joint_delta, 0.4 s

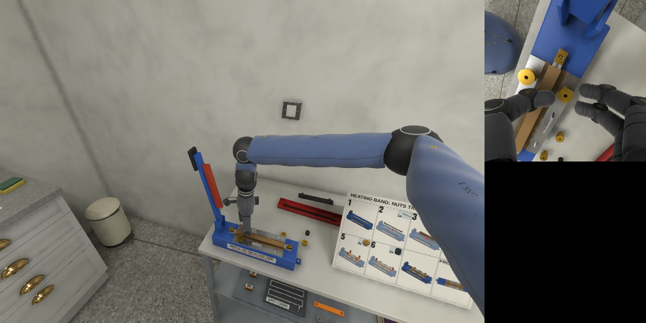R joints 90 12 -101 96 -79 -1 160, 714 92 83, 0 0 -100, 97 23 0, 30, tips 0 -26 158, 15 28 159, -15 25 160. Torso joints 728. Camera 146 11 765, 83 14 -54, 16 -99 0

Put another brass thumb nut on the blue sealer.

R505502501503499505476498t500500500i500497500m500500500
